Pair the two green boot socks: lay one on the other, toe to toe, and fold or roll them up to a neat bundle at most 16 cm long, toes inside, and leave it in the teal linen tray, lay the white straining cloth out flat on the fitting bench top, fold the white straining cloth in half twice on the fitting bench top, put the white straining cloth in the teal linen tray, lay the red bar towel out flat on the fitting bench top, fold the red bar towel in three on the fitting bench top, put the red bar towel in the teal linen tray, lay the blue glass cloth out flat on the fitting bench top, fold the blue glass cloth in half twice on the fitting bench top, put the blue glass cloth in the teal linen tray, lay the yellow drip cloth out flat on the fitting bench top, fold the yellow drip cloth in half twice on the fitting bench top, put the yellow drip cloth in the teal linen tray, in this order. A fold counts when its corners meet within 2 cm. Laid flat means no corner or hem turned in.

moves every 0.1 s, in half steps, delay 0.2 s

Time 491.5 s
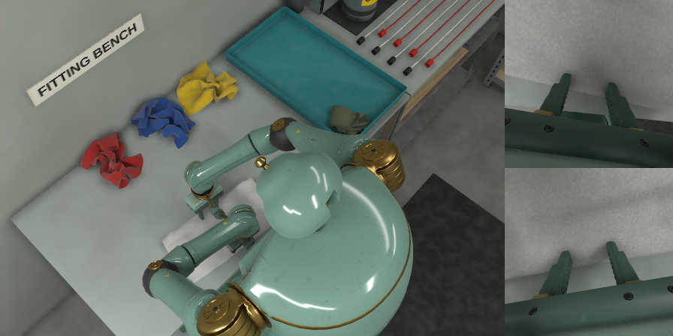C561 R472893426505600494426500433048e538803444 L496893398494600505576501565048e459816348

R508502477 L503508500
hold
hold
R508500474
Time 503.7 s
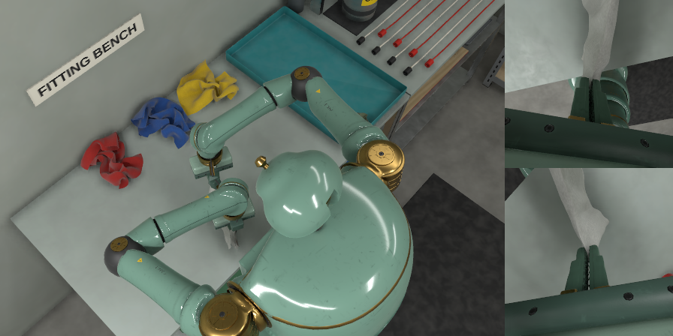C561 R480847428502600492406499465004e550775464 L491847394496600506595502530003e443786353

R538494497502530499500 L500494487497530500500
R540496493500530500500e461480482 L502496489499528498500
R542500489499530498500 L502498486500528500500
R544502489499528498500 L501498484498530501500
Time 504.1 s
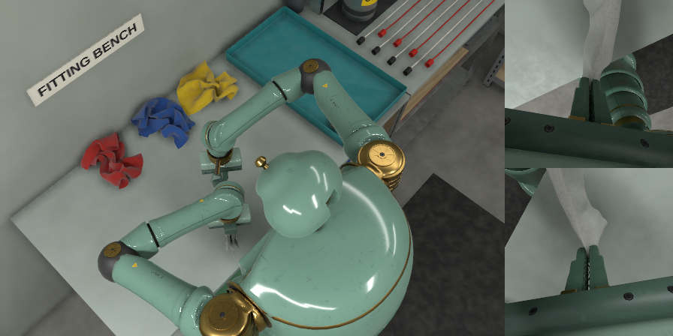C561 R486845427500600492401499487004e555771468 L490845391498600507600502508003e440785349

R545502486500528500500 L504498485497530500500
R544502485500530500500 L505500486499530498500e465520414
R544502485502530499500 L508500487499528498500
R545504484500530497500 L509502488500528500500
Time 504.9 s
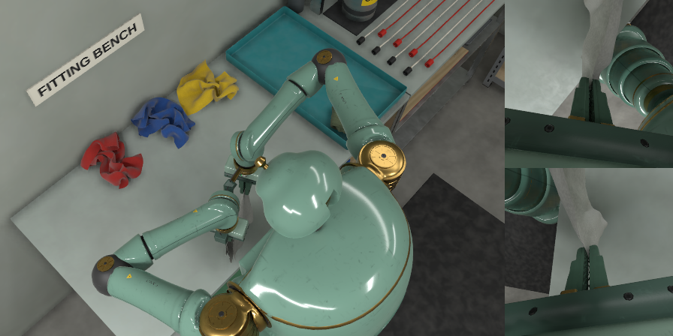C561 R503844418497600492405499532004e564766471 L489844384501600507593501464003e437788342

R549508468499530496500 L516506488496530495500
R549510468498530494500 L516506488496530495500
R549512468498526494500 L518508484496526495500
R549516468495522494500 L523510480495522494500
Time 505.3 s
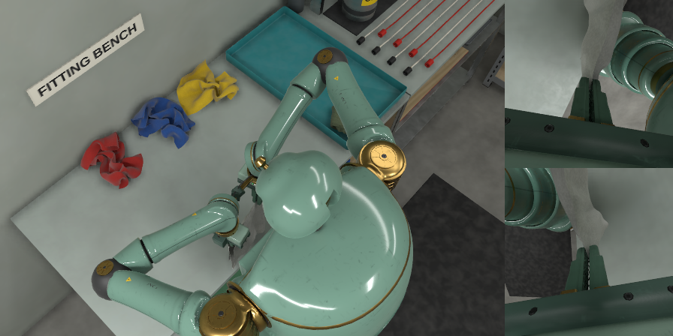C561 R512844411498600491415503552004e565766472 L491845381505600505583498444003e437789340

R552528466494518492500 L531522474491518492500e483530420
R552540466493514490500 L538534471490514490500
R536550478493510490500 L529544478491510492500
R520556493494504492500 L514550489495506494500
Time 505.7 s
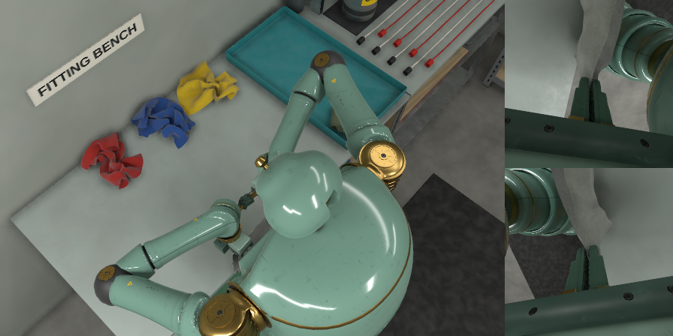C561 R521848402501599488424509565004e564768471 L496848376511599499573492432003e437793338

R508560501496502495500 L506552498496502495500
R506560501 L505550504495500496500
R507552502499500498500 L505544504
R508540504 L504536502
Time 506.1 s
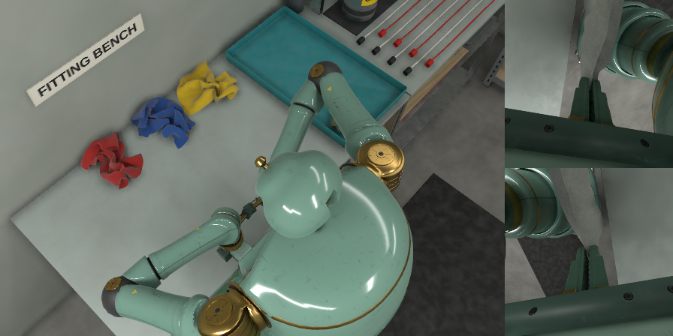C561 R524859399506598483427516567004e563777470 L498858373515599495570486430003e440802334

R506524505 L506522501499498498500
L506508501
L506502501500500500500
L507500502
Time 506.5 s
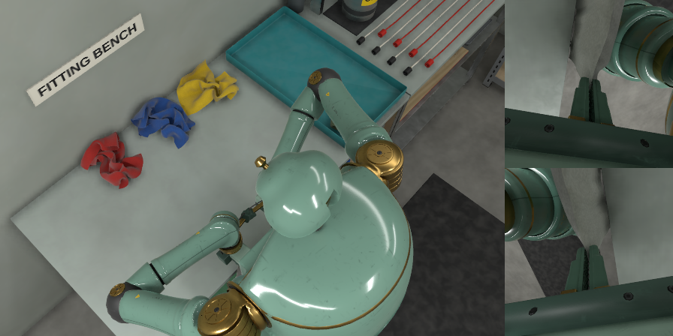C561 R524865399507598483427517567004e563782469 L498865373516599494570484430003e441806332

hold
hold
R506506505
R508508507 L507500502
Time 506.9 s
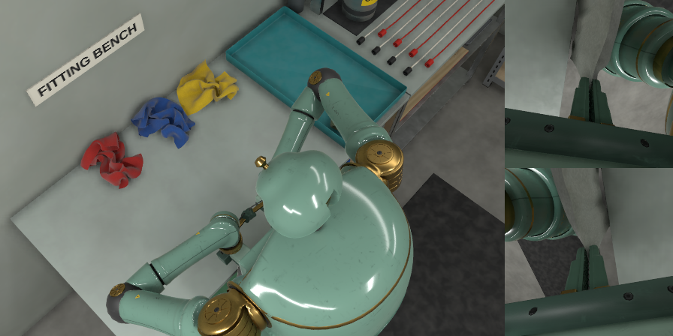C561 R524865399506598483428517567004e563782469 L498864373516599494570485430003e441806331

hold
R506508505
hold
hold
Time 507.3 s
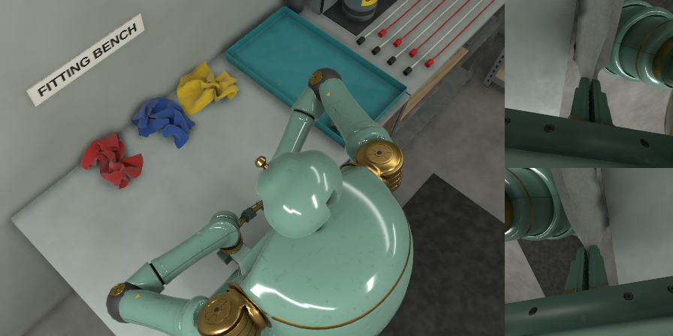C561 R524865400506598483428516567004e564783469 L498864374516599495570485430003e441806332

hold
hold
hold
hold
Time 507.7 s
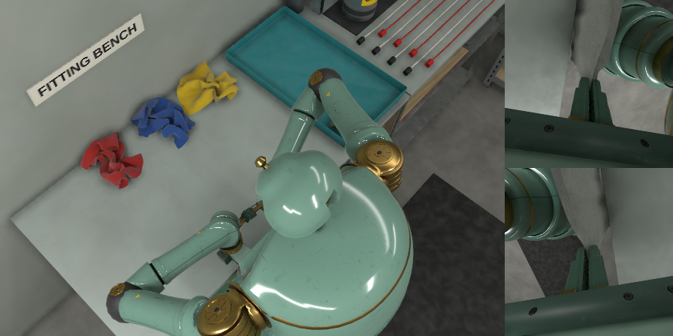C561 R524866400506598483428517567004e564783469 L498864374516599495570485430003e441806332

hold
hold
hold
hold
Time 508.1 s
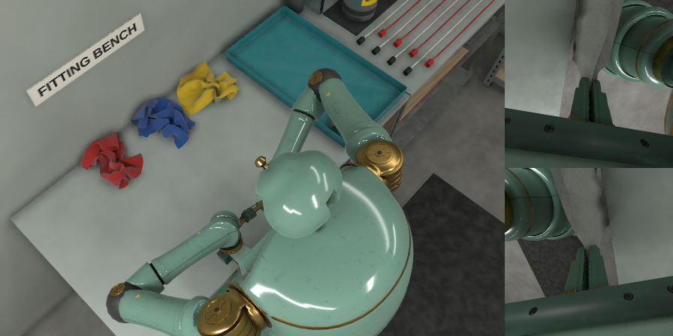C561 R524865400506598483428517567004e564783469 L498864374516599495570485430003e441806332

hold
hold
hold
hold
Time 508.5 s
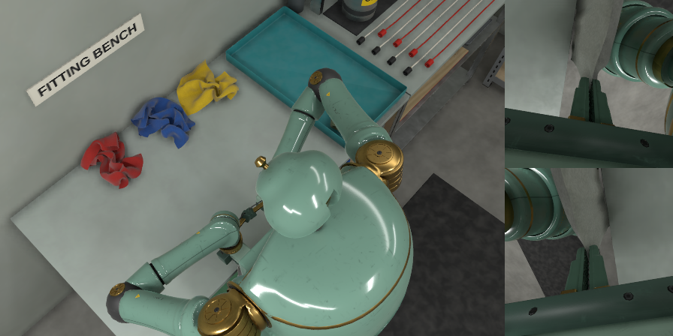C561 R524865400506598483428516567004e564783469 L498864374516599495570485430003e441806332

hold
hold
hold
hold
hold
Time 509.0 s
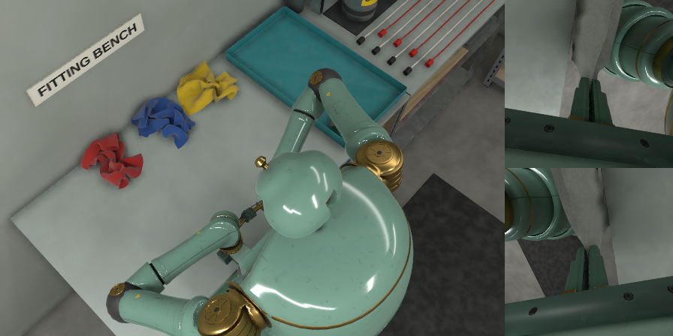C561 R524865400506598483428516567004e564783469 L498864374516599495570485430003e441806332

R500510510499500498500 L500508507499500498500
R493516518 L492516516498500497500
R482522526498500497500 L481524524495500496500
R476526531498498497500 L476530531495500496500
R471530534496500495500 L471534534496498495500
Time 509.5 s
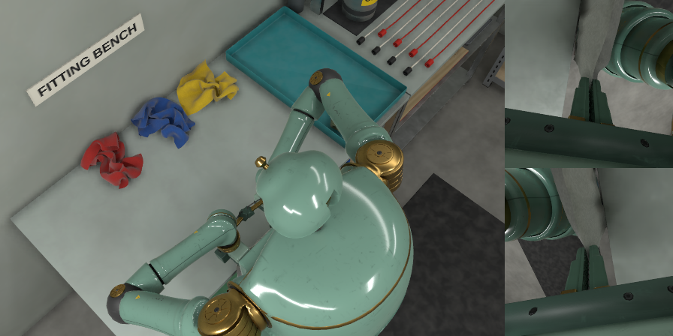C561 R523867401507598482428518567004e564783469 L496866376517598494570483430003e442806331

R469532538496500495500 L471534534495498494500
R467528540496500495500 L468532534494500495500
R466526541496500495500 L468530537495500496500
R464528542496500498500 L466528538498498497500e495506476
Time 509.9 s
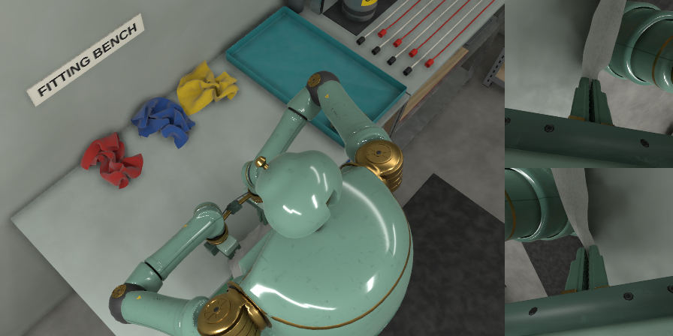C561 R515873409511597479428523566004e562784468 L489873383521597490569478431003e443808332

R461530542496500498500 L464526539498498497500
R464532542498500497500 L463528540498500497500
R464532542498500497500 L461528542498500497500
R462530543498500497500 L461526542498500497500
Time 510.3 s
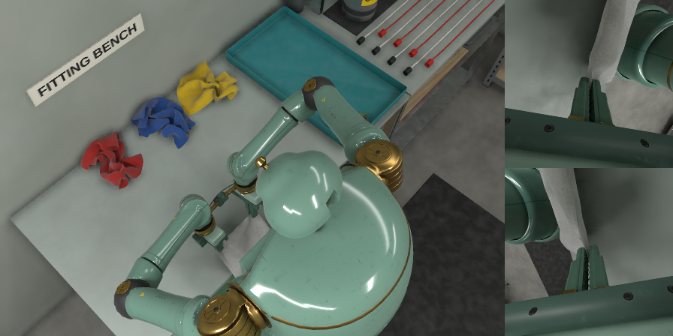C561 R506878417514596475429528565004e560788466 L480879391524596487569474432003e445809335

R463528540498500497500 L461524542496500498500
R463526540 L460522543496500498500
R461526542499500498500 L458520544
R461526542 L460522543500500500500
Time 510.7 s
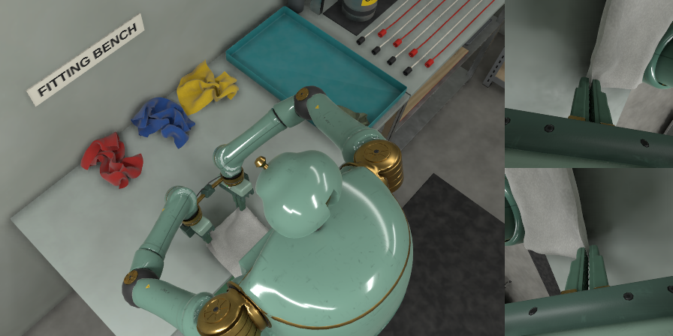C561 R497884426517595473430531564004e554792462 L471884400527595484568470433003e449810341

R463524540500500497500 L460522540499500498500
R466522535499498498500 L462518536
R473516520497496500500 L468514531498500501500
R486508511 L482510519498500501500
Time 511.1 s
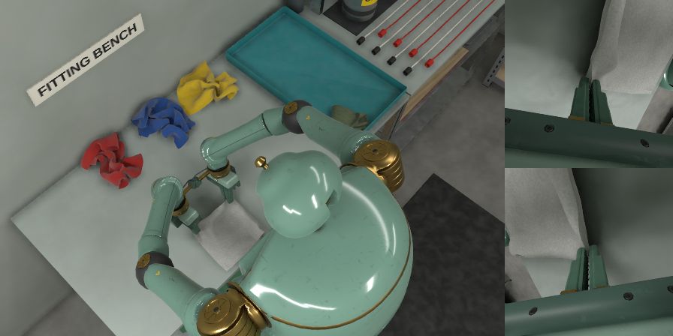C561 R487889434519594471430534563004e546798455 L461889409529594483567467434003e456809352

R497500510500498500500 L492504506
hold
hold
hold
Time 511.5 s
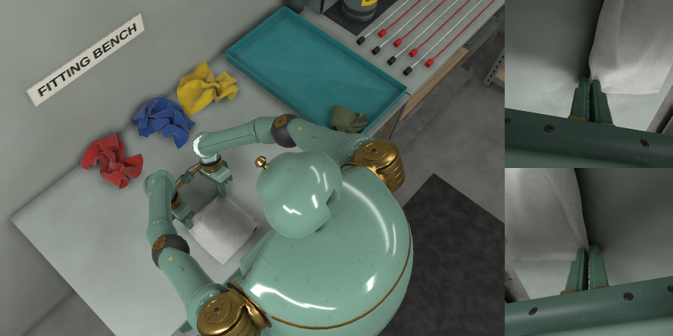C561 R482891440520593470431535563004e539802446 L456891413530594482567466434003e465807362

R512494483
hold
hold
R513494478
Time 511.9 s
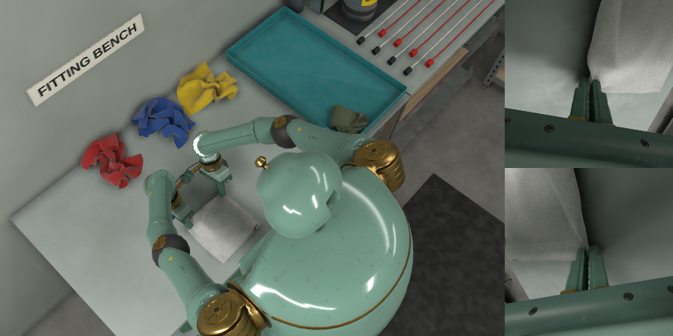C561 R482891440520593470431535563004e539802445 L456891413529594482567467434003e465807362

hold
R514492475
R511490472 L504496492
R508492471 L503496490
L506496491
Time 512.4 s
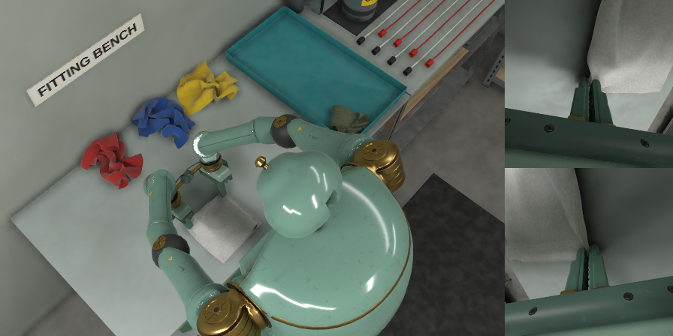C561 R482891440520593471431535564004e539802446 L456891413529594482567467434003e465807362

R512494473
hold
hold
R507492480501494504500 L502496496502500503505
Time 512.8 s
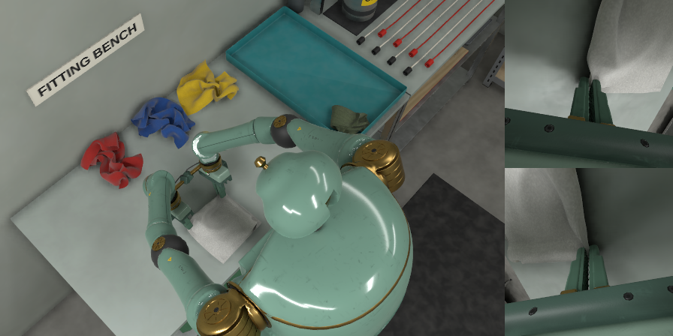C561 R482891440520593471431535564004e539802446 L456891413529594482567467434003e464807362

R505492484504494509516 L499494498506500508517
R504492492508496511500 L496494501511500512500
R501494502512498513516 L494494505512500513512
R496494508515498516500e467486480 L490496507514500515500
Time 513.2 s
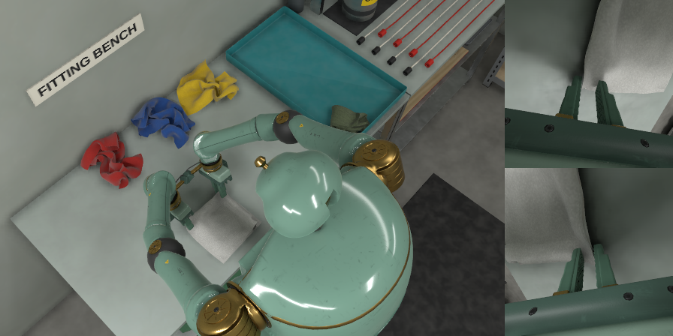C561 R481890440516595474430530565020e540801448 L455891414526596485568471433020e462807360

R494496512513498518500 L490496510514500515500
R492496513511498514500 L490496510511500512500
R494496515510500510500 L490496510510500510500
R494496515509500508500 L490496510509500508500
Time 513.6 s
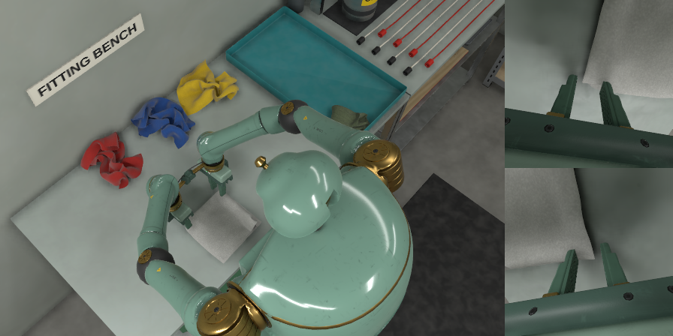C561 R479889443506598483427515567031e544796454 L452890416516599495570485431032e456808354

R495498514508500507500 L490496510505500506500
R500500510506500505500 L494496509504500505500
R503500508 L499498506504500505500
R504500505 L501500502
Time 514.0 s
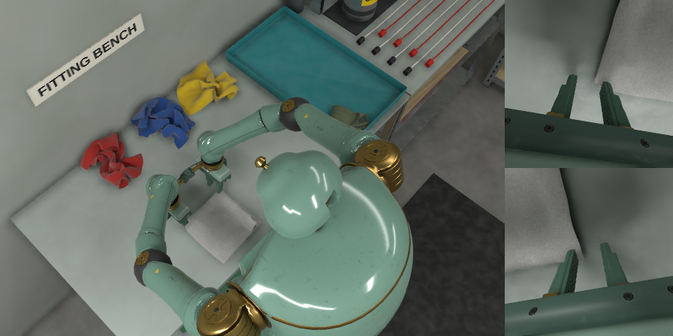C561 R476889446500599489426508567031e545795455 L449889419510599500571493430032e455807353

R506500501501500502500
L506498498
hold
hold
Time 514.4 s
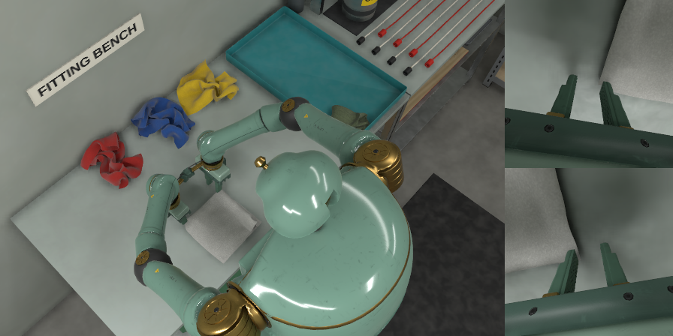C561 R475889446499599490426506567031e545795455 L449890420509600502571495430032e455807353

hold
hold
R507502502
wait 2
R507500502
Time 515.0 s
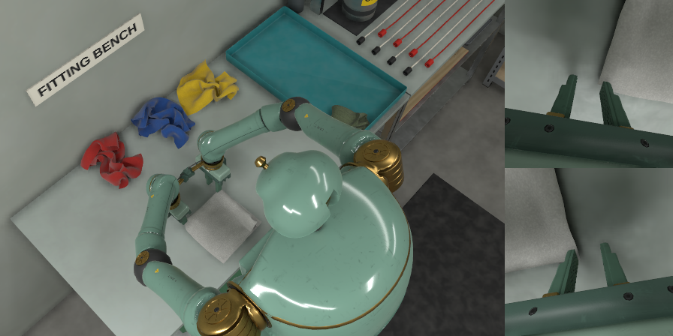C561 R475889447499599490426506567031e545795455 L449889420509600502571495430032e455807353

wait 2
R510484500504500502503 L503482498501500502505
R513464500506500505508 L501462494504500505507
R520442503509502506500e476454501 L503440490505500506500
R527430500508502504505 L508426484503500508506
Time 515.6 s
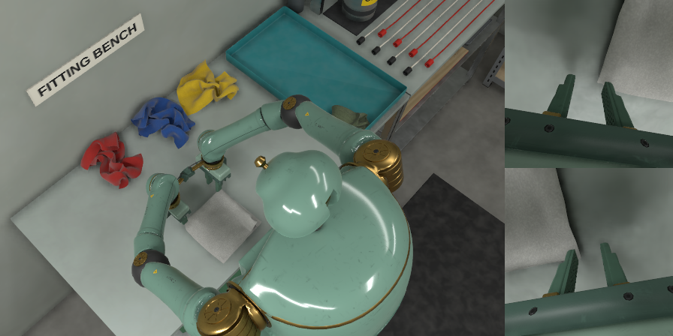C561 R476886446498600491426504568040e545794456 L448887420508600503571497430039e454807352

R539420496 L512418473e440460447
R553418490503500498505 L520418460498500504504
R561426484503500498500e486440505 L527424450
R563440480 L531436444496500501500
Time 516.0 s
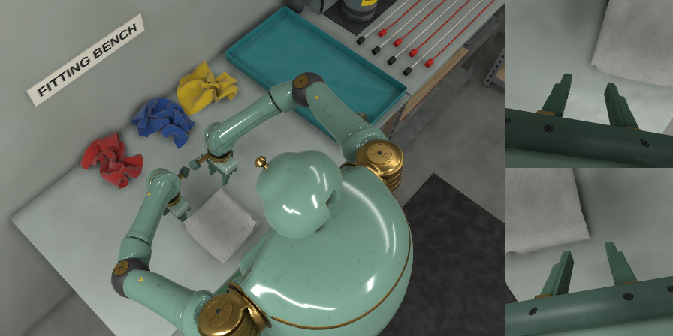C561 R481870445494600496427499568050e552781465 L449871415503600506572502430049e444801345

R555456483502500496500 L530454450
R544470489 L527468462494500499500
R526486495 L518484481
R513500500500498497505 L511496494496500501506
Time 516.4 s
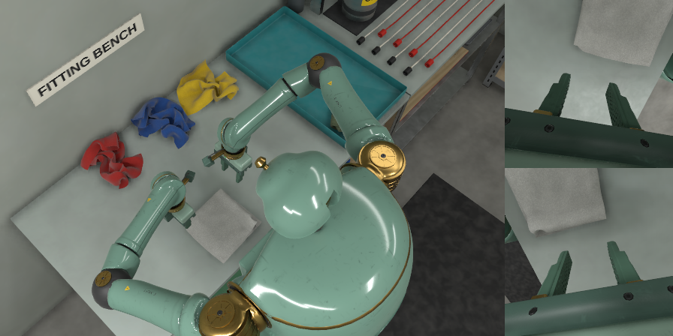C561 R492857441495600498427498568049e561769470 L454858404501600505572503430049e436793336

R508506504
R508504504500500500497 L504502502499502498496
hold
R505504504 L506500501500500500500
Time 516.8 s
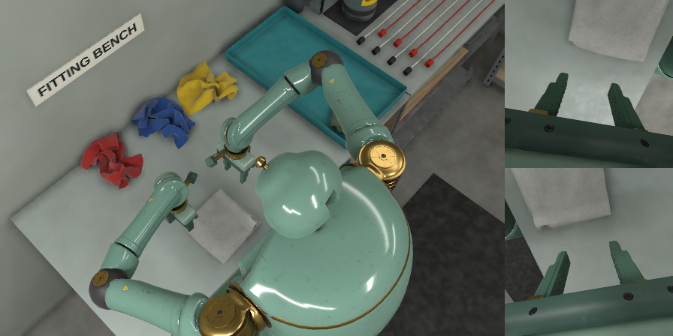C561 R494856440497600497427499568053e563767471 L455857402501600504571502430055e435791336

hold
hold
hold
hold
hold
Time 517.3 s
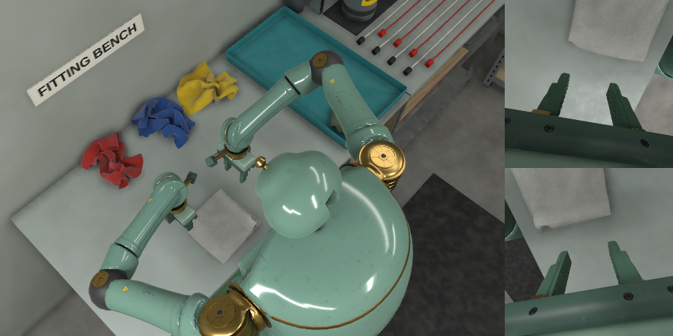C561 R494856440496600497427499568051e563768471 L455857402501600504571502430052e435792335

R508504507 L508502504
hold
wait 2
R510512493502500499500
R514522479502500499503
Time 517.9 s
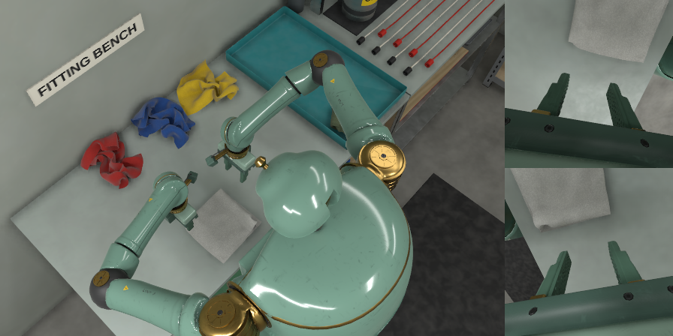C561 R494856440496600497427499568051e563768471 L455857403501600504571502430052e435792336

R520534467502500499500
R523544460503500498493
R526554458503500498500
R529562458503500498500
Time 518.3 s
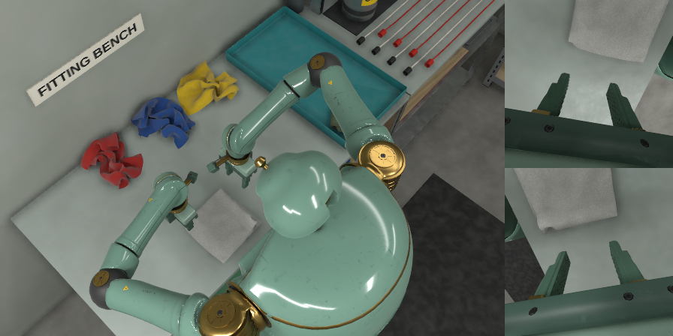C561 R496860436497600498427499568054e561769470 L455857403501600504571502430052e435792336

R526566461503500498500
R522568466503500498496 L507500502
R521568472503500498500
R522568479
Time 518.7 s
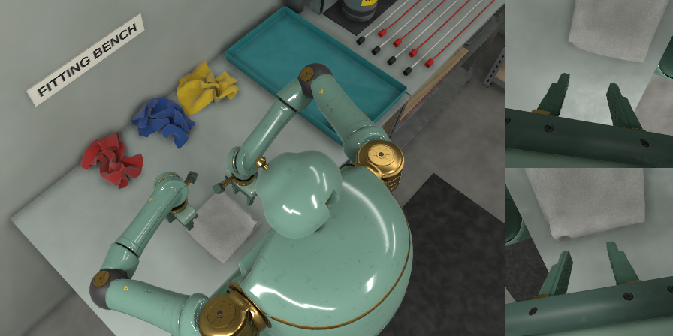C561 R500872426499600500427500568048e556777467 L455857403501600504571502430052e435792336

R520566487502498499500
R520560493
R517548500
R514538505
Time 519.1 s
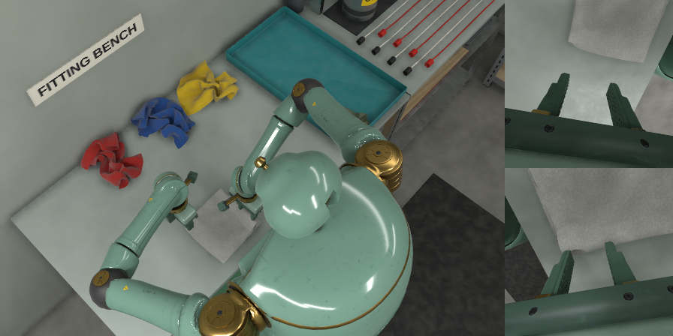C561 R503886421501600501427500568044e552787463 L456857403501600504571502430052e435792336

R511522504
hold
hold
hold
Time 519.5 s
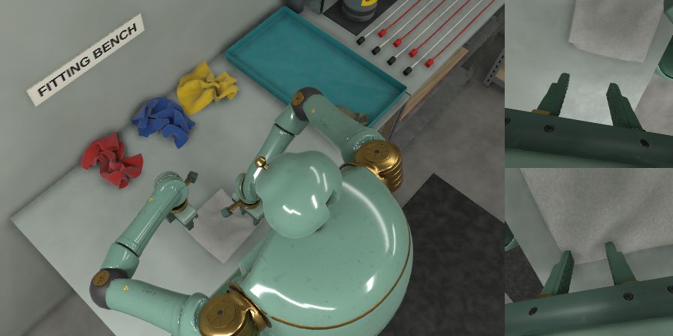C561 R505893420501600501427500568044e553793461 L456857403501600504571502430052e435792336

R506506505
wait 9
R506490505
R508470507501500502504
R503452510
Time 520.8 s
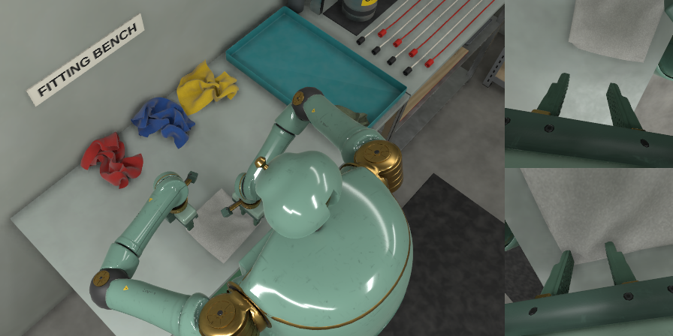C561 R505893420501600501427500568044e553793461 L456857403501600504571502430052e435792336

R499440516
R490434527500500503500
R483436538497500502503
R479440548497500502500
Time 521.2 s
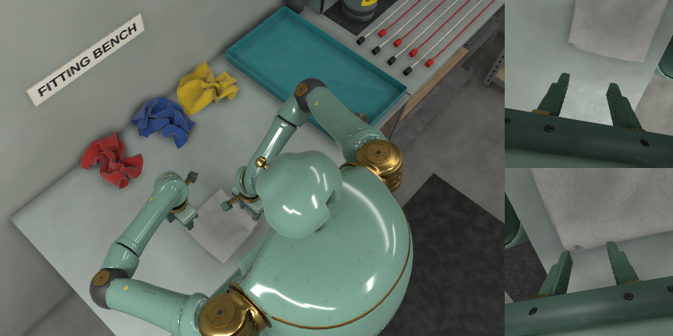C561 R505883422500600501427499568048e555786465 L456857403501600504571502430052e435792336

R476448551497500502500
R475464546497500502500
R479480538
R491492524
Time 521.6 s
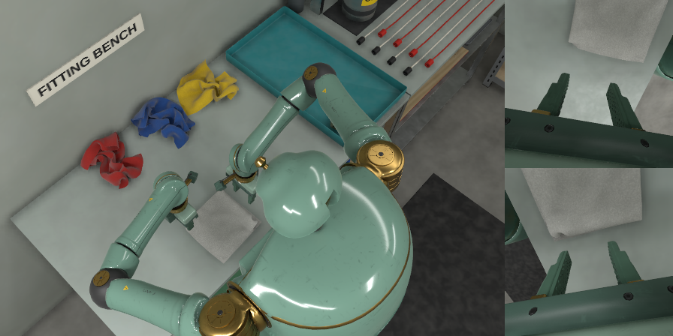C561 R499869431497600498427499568051e560776469 L456857403501600504571502430052e435792336

R500500510501500502504
R505504504
R507504502500500500497
hold
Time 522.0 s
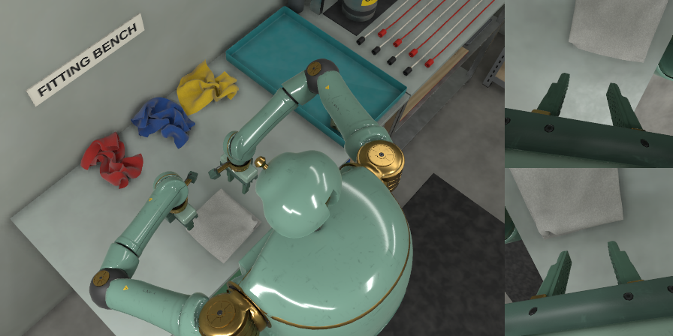C561 R496866435496600497427499568055e561774470 L456857403501600504571502430052e435792336

hold
R514512492502500499497
R523520480503500498490
R532528469
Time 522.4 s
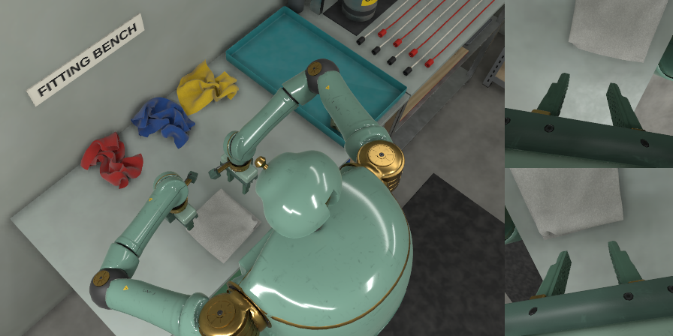C561 R496866435496600497427500568052e561774470 L456857403501600504571502430052e435792336

R536538461504500499492
R538546457504500499500
R536552458503500498491e427528460
R532558466505500496500
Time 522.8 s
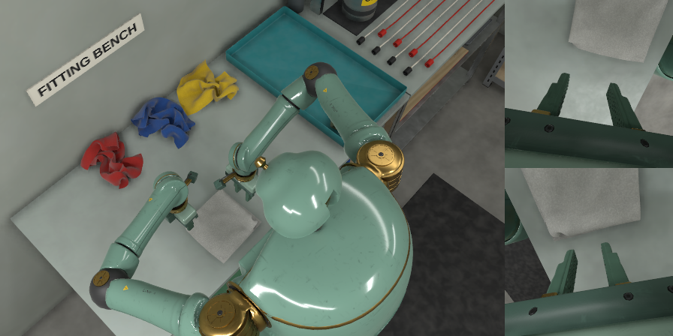C561 R501871428498600499427499568034e559777469 L456857403501600504571502430052e435792336

R525562476
R519564486503500498500
R515560494
R510548497
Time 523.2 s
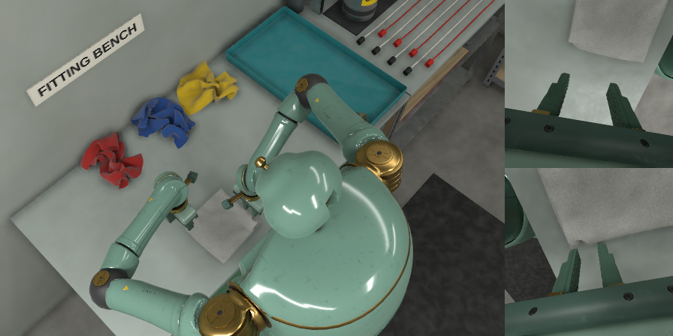C561 R506883420500600501427499568025e555785465 L456857403501600504571502430052e435792336

R507536500501500502503
R507520502501500502497
hold
R505506504
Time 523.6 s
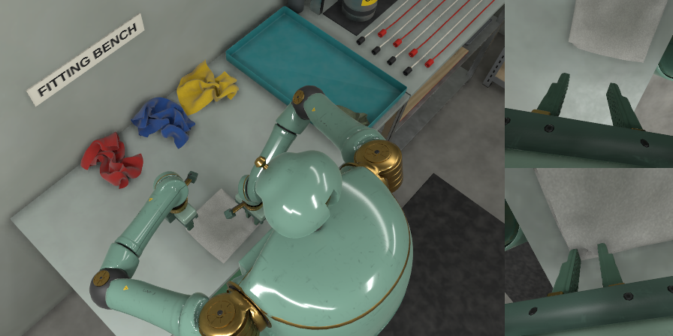C561 R508893419500600502427499568027e553792462 L456857403501600504571502430052e435792336

hold
hold
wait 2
R505504504500500500504
hold
